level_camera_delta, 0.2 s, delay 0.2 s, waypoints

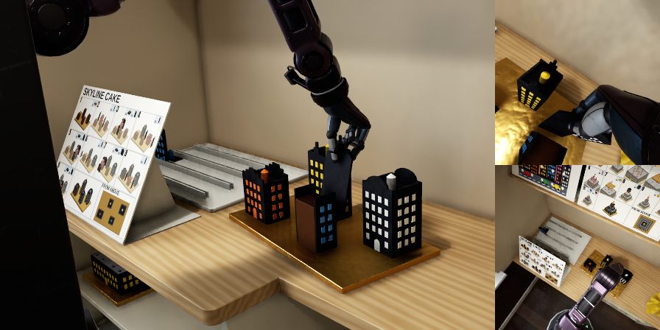R 146 316 981, -21 97 -8, 90 22 38, 1, tips 12 30 104, 19 42 105, 5 45 105, -9 35 50, -18 34 45. Base. Camera 486, -2 31 95, 100 8 0

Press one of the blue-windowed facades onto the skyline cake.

R500542499500499500499t501506498i501500499m500498499r501499500l500500500 B500500500
